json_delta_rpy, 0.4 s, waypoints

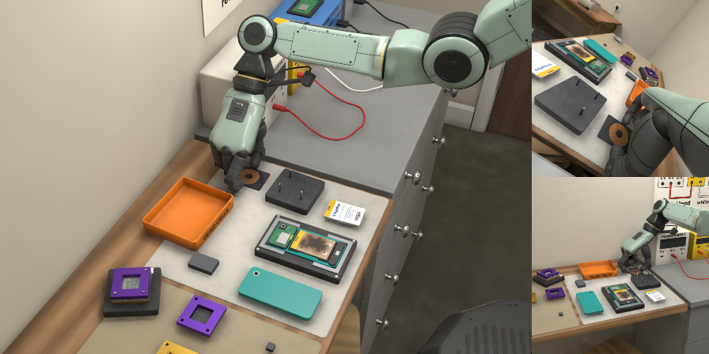R 698 8 -1, -2 1 -100, 25 97 1, 26, tips 22 25 129, 22 87 131, 8 54 76, -14 51 68. Base. Camera 495 897 835, 13 -73 -68, -98 -18 0

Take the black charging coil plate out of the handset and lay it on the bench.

{"arm": {"position": {"x": 1.1, "y": 0.2, "z": 0.9}, "rotation": {"roll": -0.2, "pitch": 0.1, "yaw": 0.1}, "grip": 0.24, "thumb": {"thumb_x": 0.0, "thumb_y": -1.0, "thumb_z": 0.0}, "index": {"index_x": 0.0, "index_y": 2.0, "index_z": 0.1}, "middle": {"middle_x": 0.0, "middle_y": -0.1, "middle_z": 0.6}, "ring": {"ring_x": 0.0, "ring_y": 0.2, "ring_z": 0.5}}, "base": {"forward": 0.5, "left": 0.0, "turn_left": 0.0}}
